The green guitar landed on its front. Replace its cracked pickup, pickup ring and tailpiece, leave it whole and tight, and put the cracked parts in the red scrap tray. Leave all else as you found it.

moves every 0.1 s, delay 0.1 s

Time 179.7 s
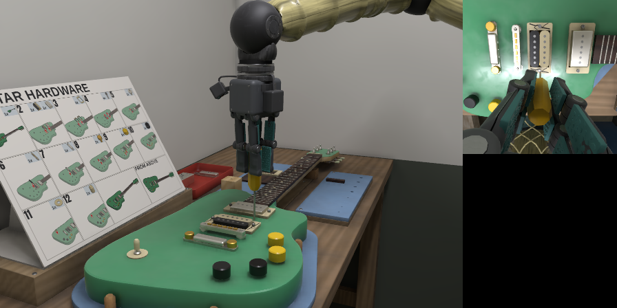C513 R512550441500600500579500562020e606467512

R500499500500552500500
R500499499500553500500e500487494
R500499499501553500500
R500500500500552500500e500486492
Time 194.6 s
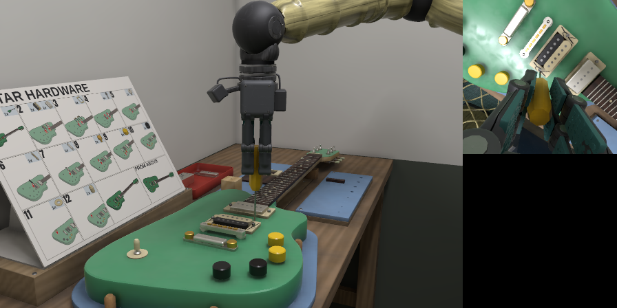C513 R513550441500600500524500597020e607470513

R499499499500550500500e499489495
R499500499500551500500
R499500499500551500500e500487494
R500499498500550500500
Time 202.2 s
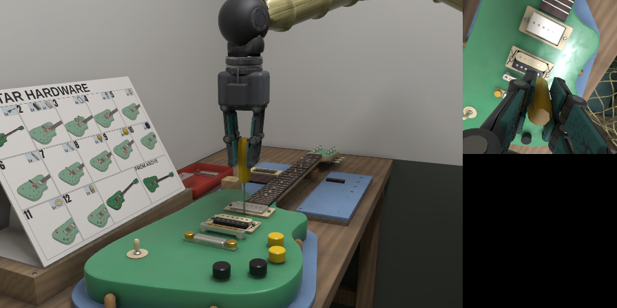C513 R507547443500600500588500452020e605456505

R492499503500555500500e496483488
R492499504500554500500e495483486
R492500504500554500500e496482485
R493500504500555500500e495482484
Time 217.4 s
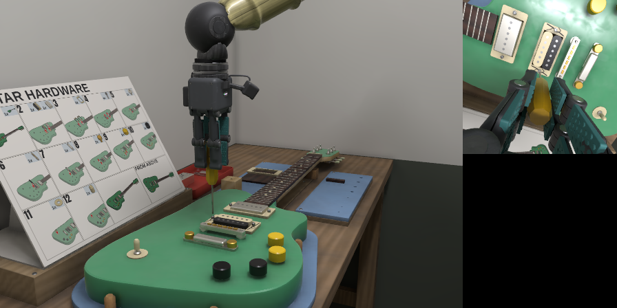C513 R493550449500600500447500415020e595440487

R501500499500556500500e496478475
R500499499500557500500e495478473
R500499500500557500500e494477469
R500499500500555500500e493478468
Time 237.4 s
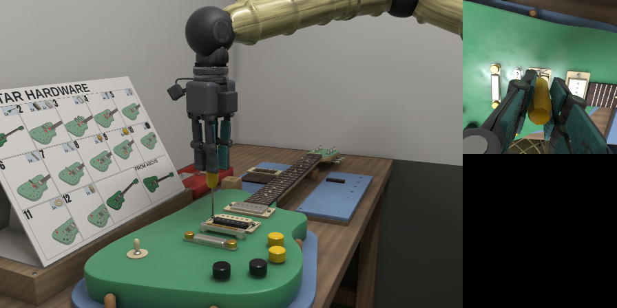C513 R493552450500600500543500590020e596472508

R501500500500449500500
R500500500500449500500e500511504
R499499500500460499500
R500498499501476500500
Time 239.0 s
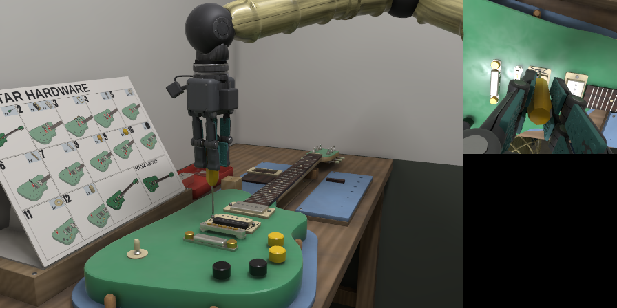C513 R493550450500600500568500573020e596469507

hold
hold
hold
R501492503
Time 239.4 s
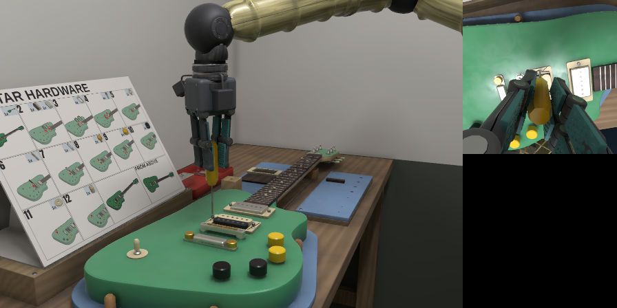C513 R493550450500600500580500560020e596468506

R502485508500501500500
R503485523500502500500
R504489538500503500500e519503512
R507494550500505500500e523508516
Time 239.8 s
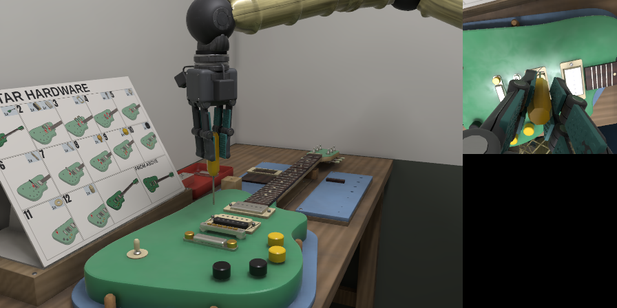C513 R494545457500600500581500559020e602468509

R510498557500507500500e525510517
R510500556501508500500e524508515
R509501554501508500500e521507512
R508501553501508500500e519508511
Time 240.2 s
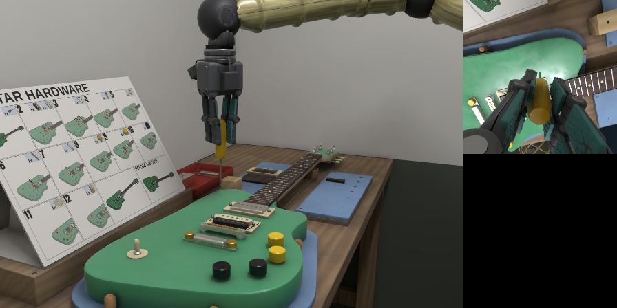C513 R497545481500600499587501550020e612472516

R508500553501507500500e518508510
R508499553501507500500e515507508
R507499549501506500500e512505506
R505504539501504500500e508506505
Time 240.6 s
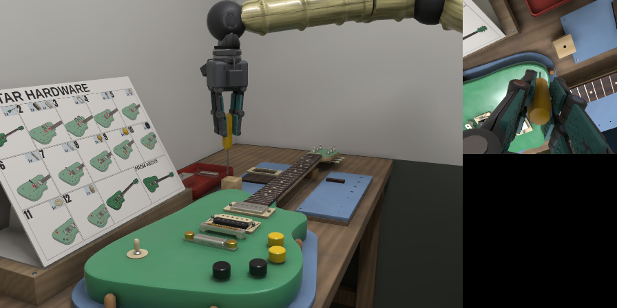C513 R500545505500600499592500540020e619475520

R505509529501503500500e506508505
R503513517
R501511508
R500506502
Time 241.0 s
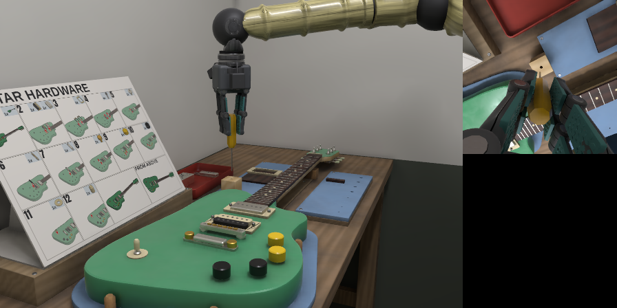C513 R501549517500600500593500537020e620478522

R500501499500500500500
hold
hold
hold
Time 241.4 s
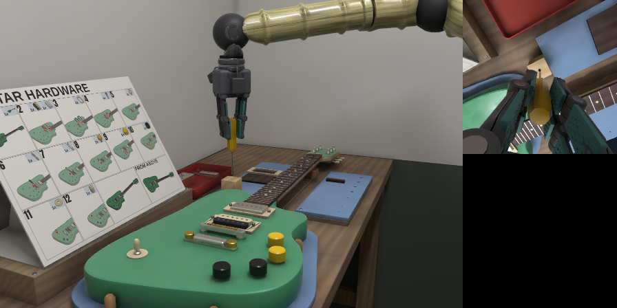C513 R501550517500600500593500537020e621478522

hold
R500498499
hold
hold
R499499498
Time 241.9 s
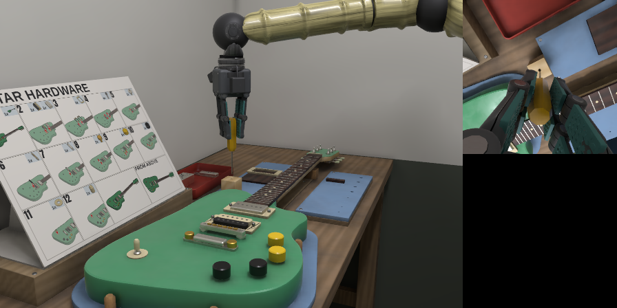C513 R501550517500600500593500537020e620478522

hold
R500499499
R500502500
R499506500
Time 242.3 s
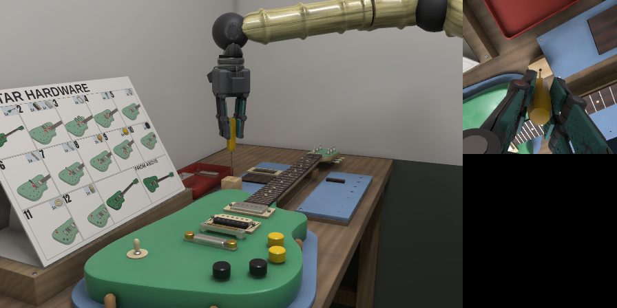C513 R501550517500600500593500537020e620478522

R499509500
R500509500
R501506499
hold
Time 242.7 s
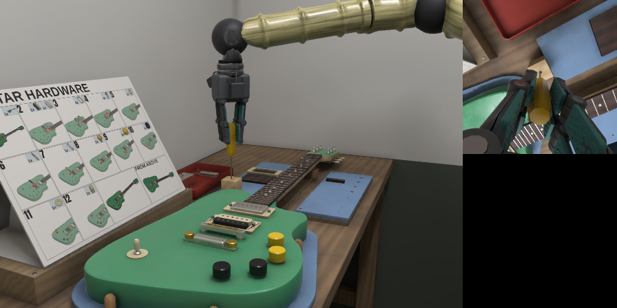C513 R501554517500600500593500537020e620479522

R500500499
hold
hold
R501508499
R501517499
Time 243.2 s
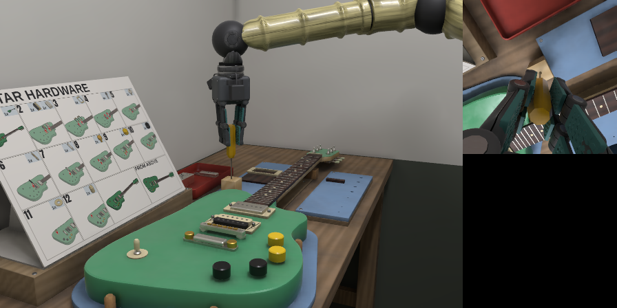C513 R501555517500600500593500537020e620480522

R501523499
R500524499e499512503
R500519499
R500512499
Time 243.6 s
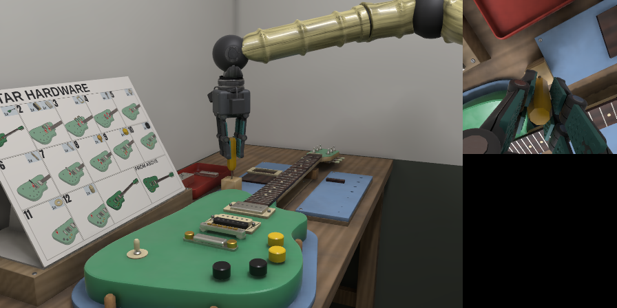C513 R501565517500600500593500537020e619484523

R500505498
R500501498500500500520
hold
hold
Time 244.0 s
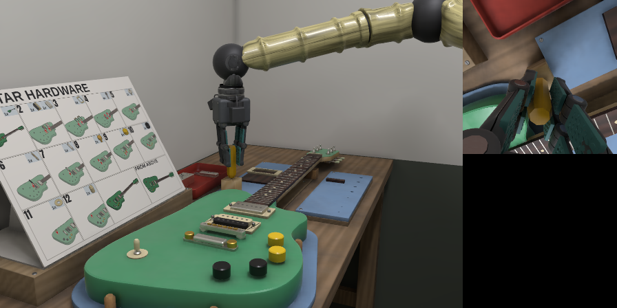C513 R501567517500600500593500537030e618484523

hold
hold
hold
hold
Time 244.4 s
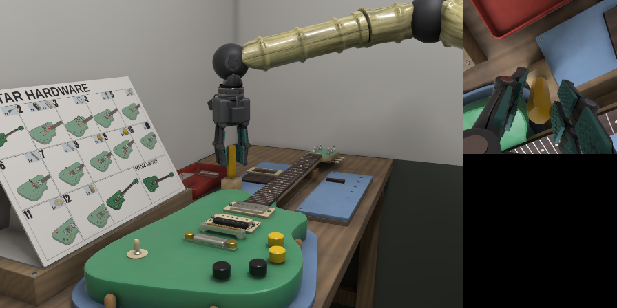C513 R501567517500600500593500537040e618484523

hold
hold
hold
hold
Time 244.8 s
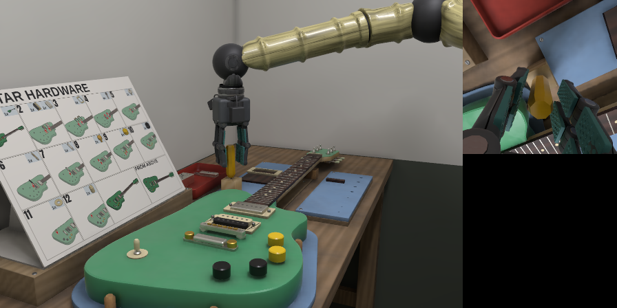C513 R501567517500600500593500537040e618484523

R500498500
R500489499
R500478499
R500468498
R500464496500499500503e503489498
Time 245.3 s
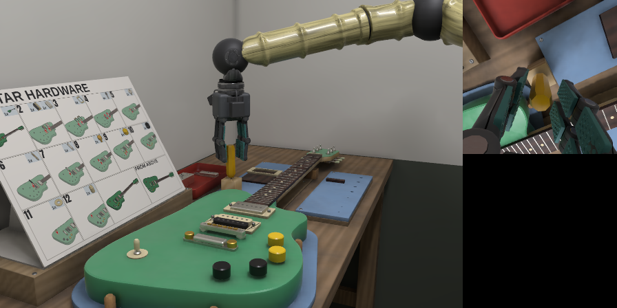C513 R501561517500600500593500537040e619481522

R501471485500497500503
R504482471500495500494
R507491454500492500500
R509497443500490500488e501494498
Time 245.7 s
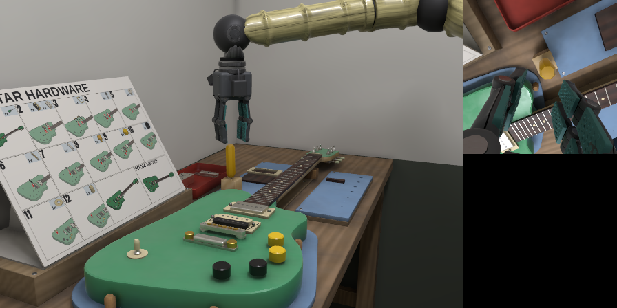C513 R502550508500600500591501542036e621476522

R511504439500488500500e497497498
R512509441500486499495e495498498
R512515442500485499500e492499497
R511519441499485500496e488501496
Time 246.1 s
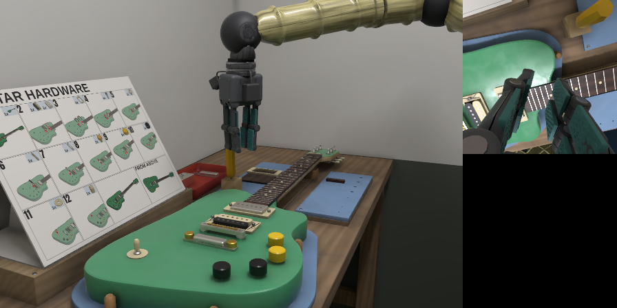C513 R508553482500600501581500559025e619475521

R510520440499485500500e483501494
R509521440499486500497e479500492
R508522442499488500500e476500490
R508520446499489500500e476501490
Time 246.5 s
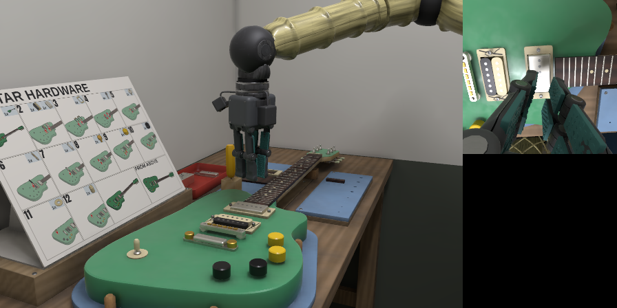C513 R513562457500600501567500575017e611474517

R508520455499491500500e478503491
R507521465499494500500e481504492
R504518479e487505495
R501513491499499500503e493504498
